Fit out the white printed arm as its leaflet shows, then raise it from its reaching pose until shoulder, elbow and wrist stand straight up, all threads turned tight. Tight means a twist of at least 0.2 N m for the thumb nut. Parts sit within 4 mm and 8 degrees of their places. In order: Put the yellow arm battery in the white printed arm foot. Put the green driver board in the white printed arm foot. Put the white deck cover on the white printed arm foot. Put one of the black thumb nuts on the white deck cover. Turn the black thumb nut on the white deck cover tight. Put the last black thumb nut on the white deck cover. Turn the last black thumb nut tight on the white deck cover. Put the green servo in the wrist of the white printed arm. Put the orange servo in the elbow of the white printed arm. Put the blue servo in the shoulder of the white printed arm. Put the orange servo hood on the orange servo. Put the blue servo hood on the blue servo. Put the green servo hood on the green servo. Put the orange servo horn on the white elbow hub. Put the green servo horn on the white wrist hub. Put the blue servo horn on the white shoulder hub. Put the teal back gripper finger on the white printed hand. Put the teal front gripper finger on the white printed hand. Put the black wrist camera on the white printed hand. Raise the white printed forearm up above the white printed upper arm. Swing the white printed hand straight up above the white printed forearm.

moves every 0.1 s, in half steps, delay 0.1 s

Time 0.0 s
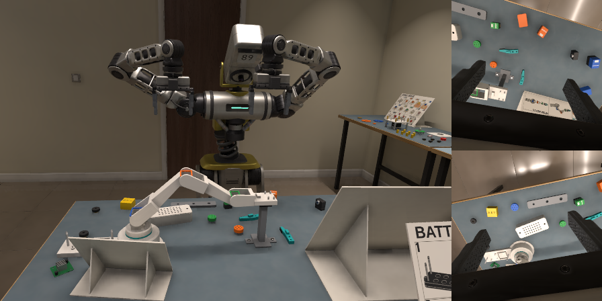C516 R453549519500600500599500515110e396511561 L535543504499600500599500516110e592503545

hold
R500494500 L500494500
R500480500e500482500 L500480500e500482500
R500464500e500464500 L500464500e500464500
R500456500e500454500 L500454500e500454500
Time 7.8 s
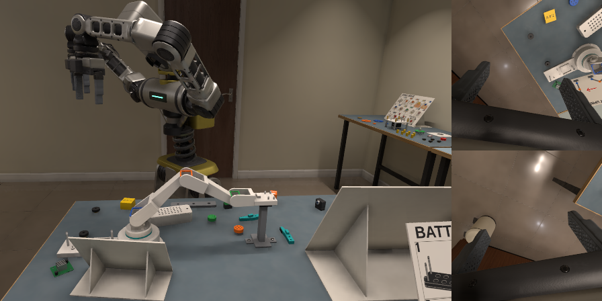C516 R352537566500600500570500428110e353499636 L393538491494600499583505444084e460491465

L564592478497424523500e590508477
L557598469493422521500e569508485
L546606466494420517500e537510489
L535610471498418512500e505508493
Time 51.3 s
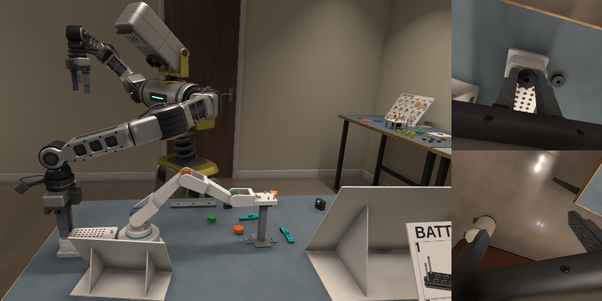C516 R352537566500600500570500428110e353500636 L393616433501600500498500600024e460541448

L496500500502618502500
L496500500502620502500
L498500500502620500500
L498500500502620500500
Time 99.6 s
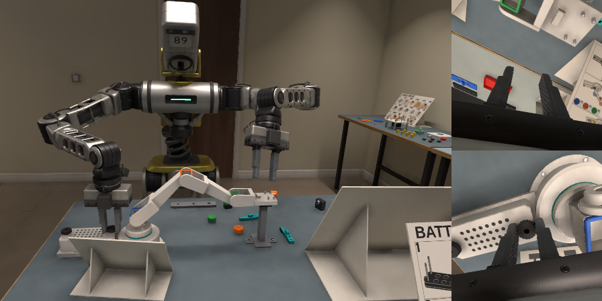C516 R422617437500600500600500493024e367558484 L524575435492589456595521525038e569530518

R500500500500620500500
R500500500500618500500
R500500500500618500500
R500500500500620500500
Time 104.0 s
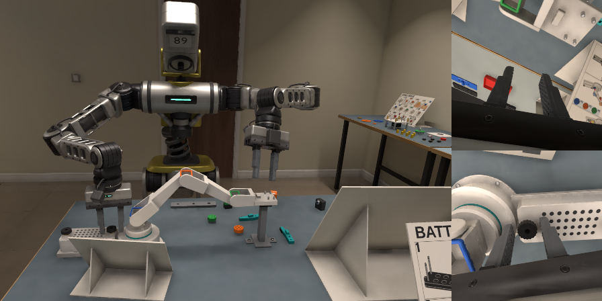C516 R422617436499600500408499462036e369566486 L524575435492589456595521525038e569530518

R500500500500384500500
R500500500500384500500
R500500500500384500500
R500500500502384500500
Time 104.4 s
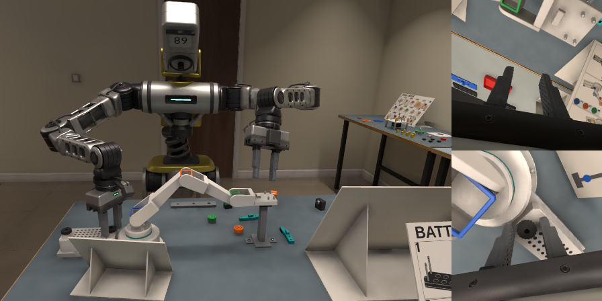C516 R422617436499600500469499405036e368563485 L524575435492589456595521525038e569530518

R500500500502384500500
R500500498500384500500
R500500500500384500500
R500500500500392500463
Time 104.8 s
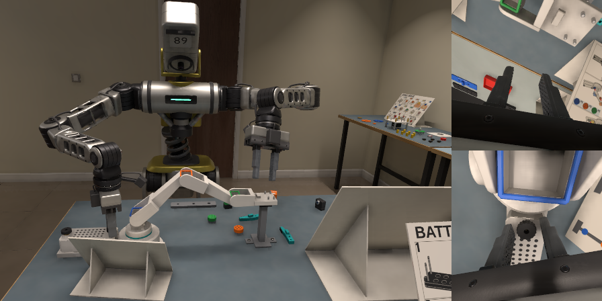C516 R422617436500600500552500415036e368560484 L524575435492589456595521525038e569530518

R500498500500432500500
hold
R500500500500496500500
R500500500500508500500
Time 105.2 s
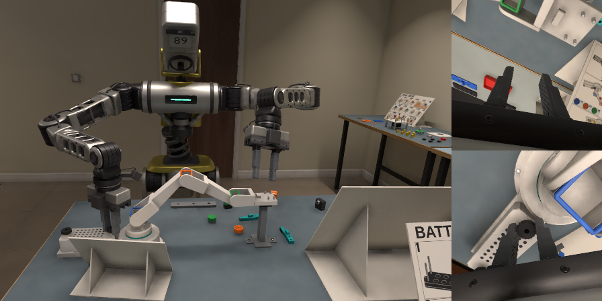C516 R422617436500600500587500452024e367558484 L524575435492589456595521525038e569530518

R500500500500548500500
R500500500500592500500
R500500500500612500500
R500500500500614500500
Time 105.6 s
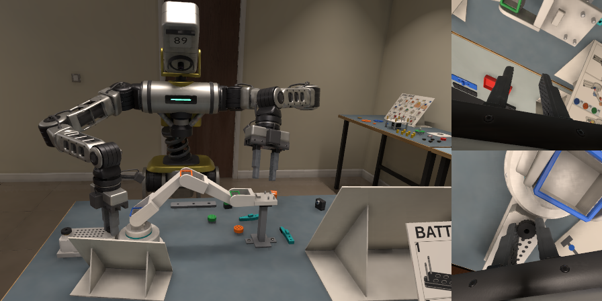C516 R422617436500600500566500425024e368559484 L524575435492589456595521525038e569530518

R502500500500614500500
R502500500500616500500
R502500500500616500500e505520505
R502500500500616500500
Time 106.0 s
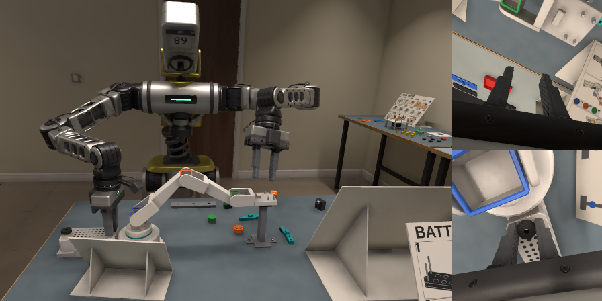C516 R422617436499600500486500401024e368562485 L523575435492589456595521525038e569530518

R500500500500616500500
R500498500500616498500
R500498500500616500500
R500498500500614500500
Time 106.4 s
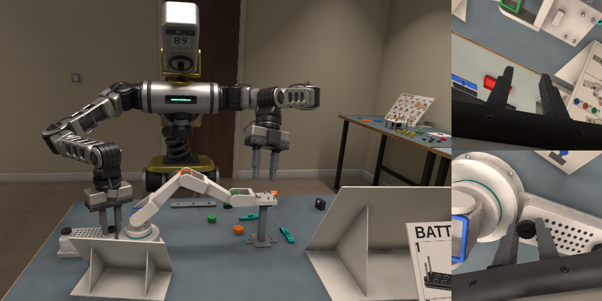C516 R422617436500600500416500446024e369565486 L524575435492589456595521525038e569530518

R500498500500614500500
R500498500500616500500
R500498500500616500500
R500498500500616500500
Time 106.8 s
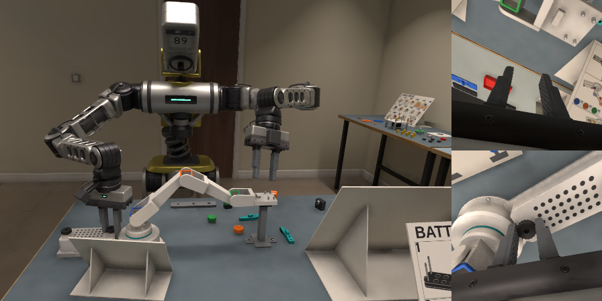C516 R422617437500600500404500528024e370568487 L524575435492589456595521525038e569530518

R500500500500616500500
R500500500500496500500
hold
R500500500500472500500
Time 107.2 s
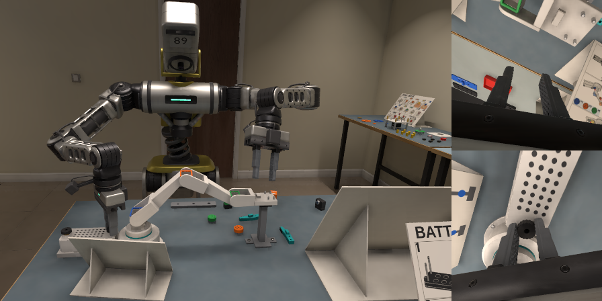C516 R422617437500600500431500572023e371570487 L523575435492589456595521525038e569530518

hold
hold
R500500500500510500500
R500500500500524500500
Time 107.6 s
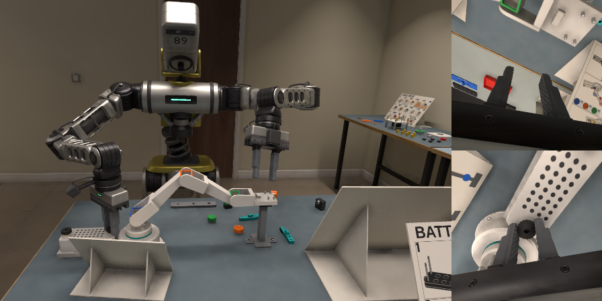C516 R422617437500600500423500564023e371570487 L524575435492589456595521525038e569530518

R500500500500530500500
R500500500500530500500
R500500500500524500500
R500500500500516500500
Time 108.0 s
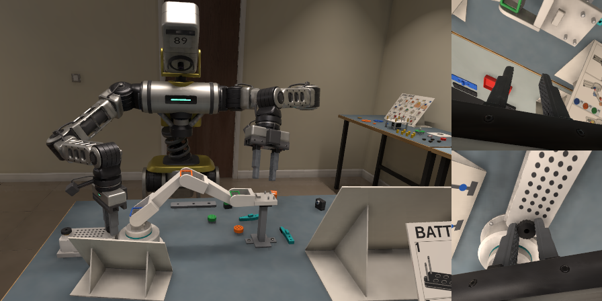C516 R422617437500600500436500576023e371571487 L524575435492589456595521525038e569530518

R500500500500512500500
R500500500500498500500
hold
hold
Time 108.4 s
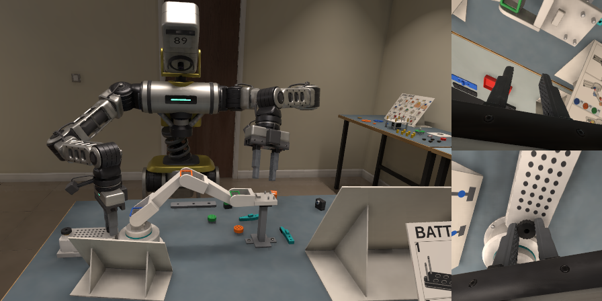C516 R422617437500600500440500580023e371571487 L524575435492589456595521525038e569530518

hold
hold
R500500500500498500514
hold
hold
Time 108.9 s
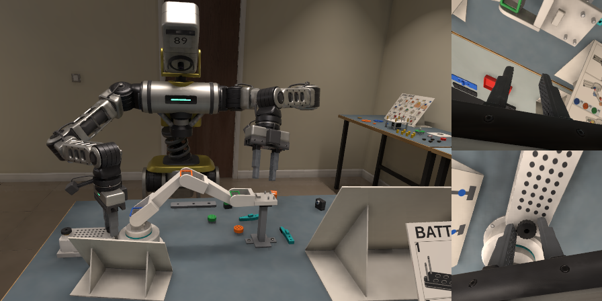C516 R422617437501600500440500580037e371571487 L524575435492589456595521525038e569530518

hold
R500494500
R500470502
R501440506498500498515
R503414524491498493500
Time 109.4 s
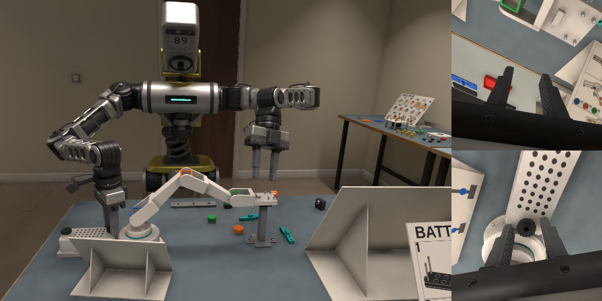C516 R422615437500600500439500579037e371570487 L524575435492589456595521525038e569530518

R508406551483494490500e447464511
R522424578478482485500e438472522
R540452596475470481500
R563478599478454485500
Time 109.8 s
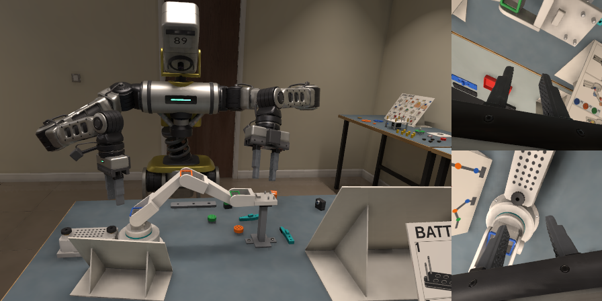C516 R424597447508599488435514574052e361564489 L523575435492589456595521525038e569530518

R583496596482444488500
R598508587487438494500
R604516578488436498500
R608520571488438500500
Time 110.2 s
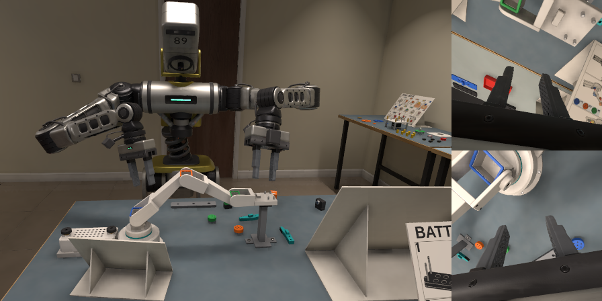C516 R441594467523595480414529541052e362567490 L523575435492589456595521525038e569530518

R609524567488442503500
R609526563489448507500
R607526563489454509500
R603526564489462511500
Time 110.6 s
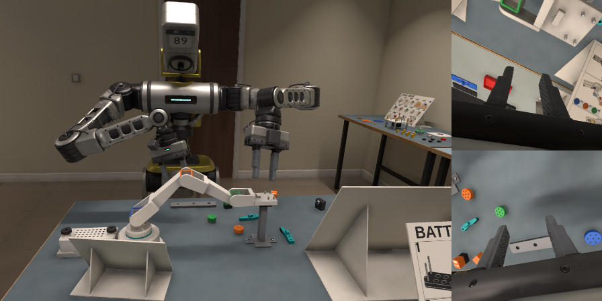C516 R465599481528595483404528498052e382571484 L523575435492589456595521525038e569530518

R599526566490472515500
R597528566490480519500
R595528565489488522500e638468511
R584528558489494522500e630462522
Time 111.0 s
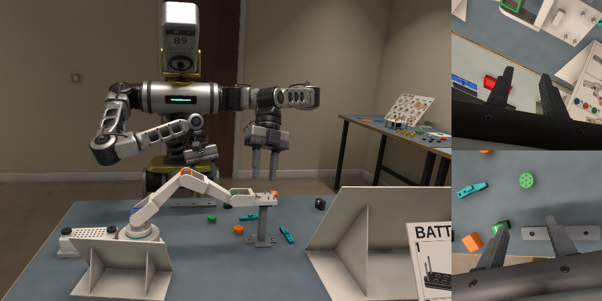C516 R487605494520596482404515475052e410571482 L523575435492589456595521525038e569530518

R568526548490500519500
R541530525495502511500
R519532506
R503522496500500500500
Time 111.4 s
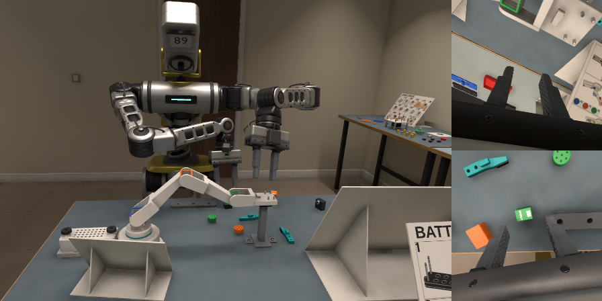C516 R502612504507597475404500472052e433567488 L524575435492589456594521525038e569530518

R500508498
hold
hold
R503516494500502498500
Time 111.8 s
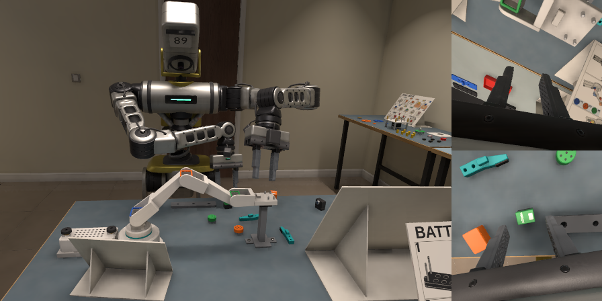C516 R502615504507597475404500472052e433568488 L524575435492589456595521525038e569530518

R506532487500504498500
R506536487
R505530491
R501518496
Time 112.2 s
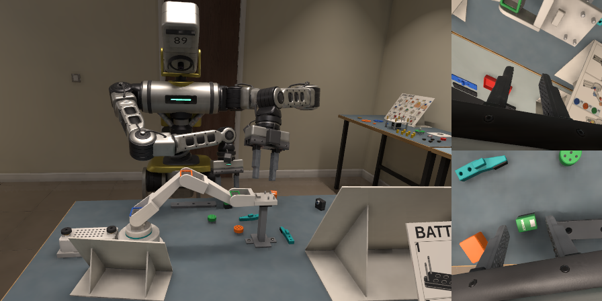C516 R503620502507597475403500474052e432569489 L524575435492589456595521525038e569530518

R500508498
hold
hold
R500500500500500500460
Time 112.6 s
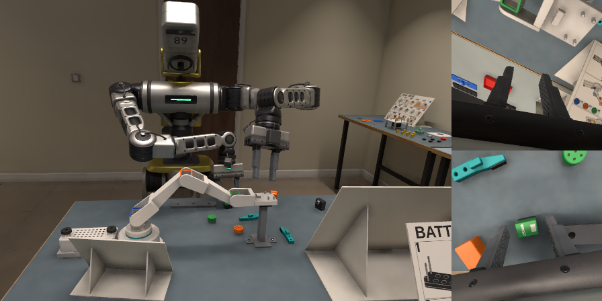C516 R503622501507597475403500474052e432570489 L524575435492589456595521525038e569530518

R500500500500500500460
R500500500500500500465
hold
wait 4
R497470506500498500500 L530500510508500497500
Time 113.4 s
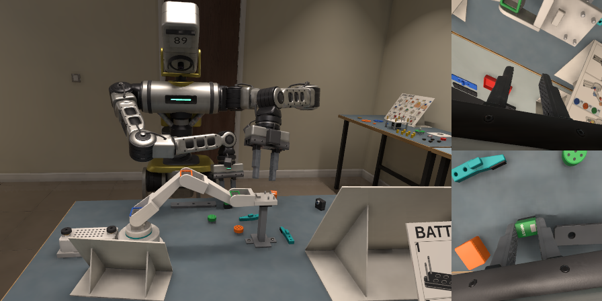C516 R503622501507597475403500474027e432570489 L524575435492589456595521525038e569530518

R497440506502490500500 L561500523516500496500
R499418480504462498500 L593498533530504496500
R500410450506432497500 L610498539544506495500
R502404433508420497500 L610498541548504494500
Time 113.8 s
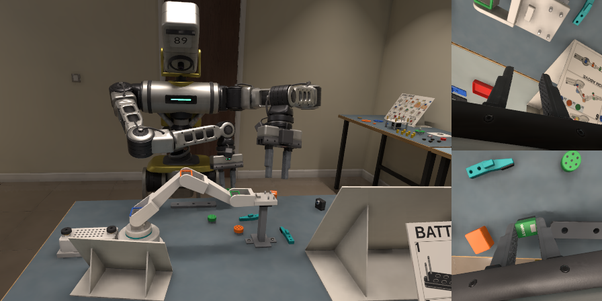C516 R503612500511597477408502462027e430565486 L536575439494594467595515527038e571530521

R503404429510422497500 L600496540544500495500
R507408425510426497500 L579494532532496494500
R506416419508430499500 L553496522520496496500
R507430408506436497500 L527498509
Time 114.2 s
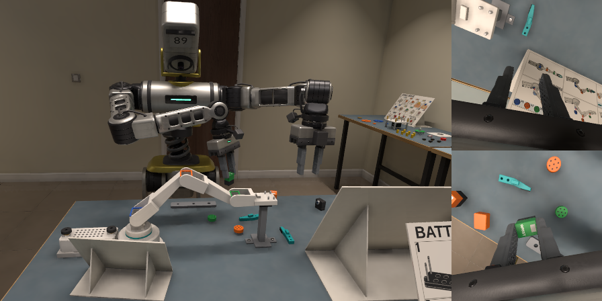C516 R503591485522597494443508418027e421552478 L557574447498600497596503529038e570528519

R508444400501438496500 L510500501502498498500
R509460392493442495500 L502500500
R510472388487446496500
R508488400483456496500
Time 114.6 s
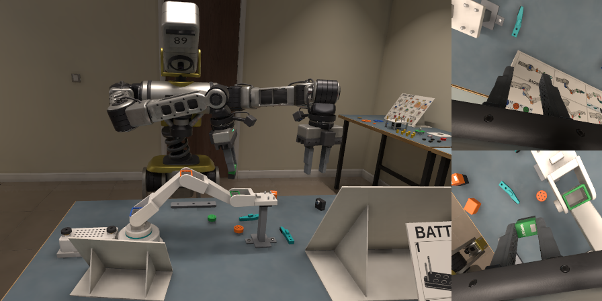C516 R505578464524597506486510402027e424543478 L560573448499600500595501530038e569528519

R506502423485468496500
R502518455490482497500
R502528484
R500522498
